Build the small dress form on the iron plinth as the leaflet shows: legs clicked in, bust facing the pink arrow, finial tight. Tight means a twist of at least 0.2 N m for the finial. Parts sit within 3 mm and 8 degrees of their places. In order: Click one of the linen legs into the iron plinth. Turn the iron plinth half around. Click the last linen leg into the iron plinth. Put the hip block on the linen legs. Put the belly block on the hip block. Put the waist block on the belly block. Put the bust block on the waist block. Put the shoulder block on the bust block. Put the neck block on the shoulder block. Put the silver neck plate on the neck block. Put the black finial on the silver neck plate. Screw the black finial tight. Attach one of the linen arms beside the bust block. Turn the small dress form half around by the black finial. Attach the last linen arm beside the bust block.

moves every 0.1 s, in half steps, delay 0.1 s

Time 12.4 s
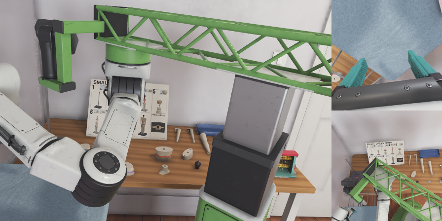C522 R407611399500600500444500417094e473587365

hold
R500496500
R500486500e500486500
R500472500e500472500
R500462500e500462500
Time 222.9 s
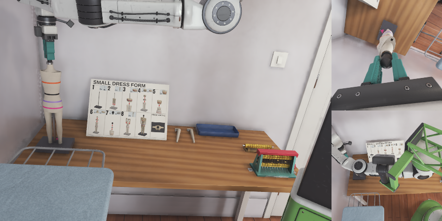C522 R386566520500600500552500414026e446510463

R502500500500612500500
R502500500500612500500
R502500500500612500500
R502500500500610500500e500494498
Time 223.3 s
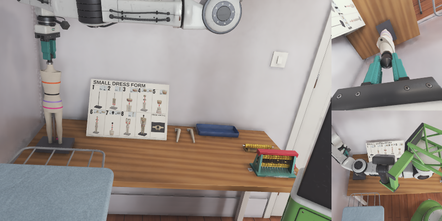C522 R386566520500600500482500402026e446510463

R502500500500610500500
R502500500500612500500
R502500500500612500500
R502498500500612500500e500498498
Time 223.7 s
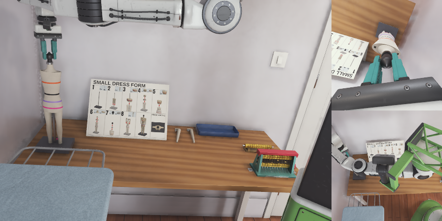C522 R386566520500600500411500455026e446509463

R502498500500610500500
R500498498500610500500
R500498498500612500500e500494498
R500498500500612500500
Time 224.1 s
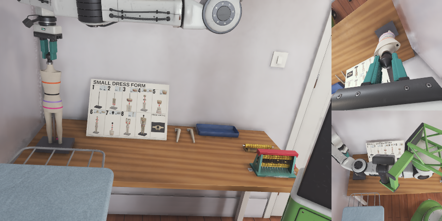C522 R386566520500600500406500535026e446509463

R500498500500610500500
R500498500500610500500
R500498500500612500500e500496500
R500498500500612500500
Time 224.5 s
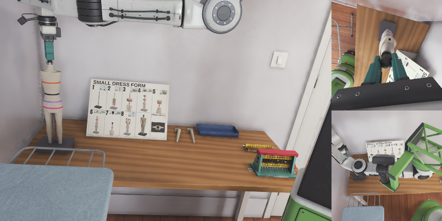C522 R387566520500600500462500592026e446509463

R500498500500612500500
R500498500500604500500e500494500
R500498500500564500500
R500498500500524500500
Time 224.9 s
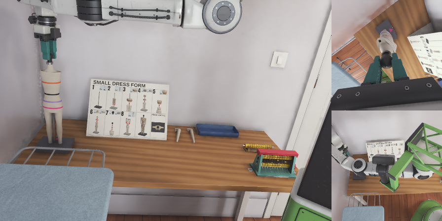C522 R387566520500600500537500593026e446508462

hold
hold
R500498500500500500514
R500498500500500500512
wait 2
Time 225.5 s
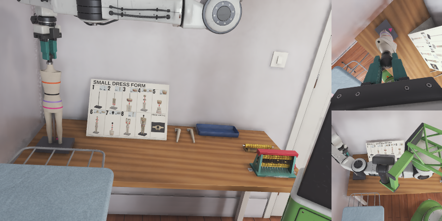C522 R387566520500600500541500591026e446508463

hold
hold
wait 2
R500500500500456500500
R500500500500410500500
